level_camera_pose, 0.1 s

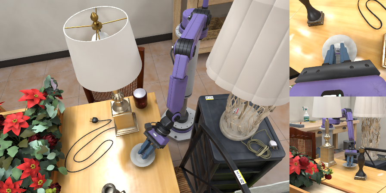R -73 818 351, -62 60 -50, -63 0 78, 18. Camera 847, -6 77 63, 100 8 0
R482704338438560450437500578018

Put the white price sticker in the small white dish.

R481705338438560450437500578018
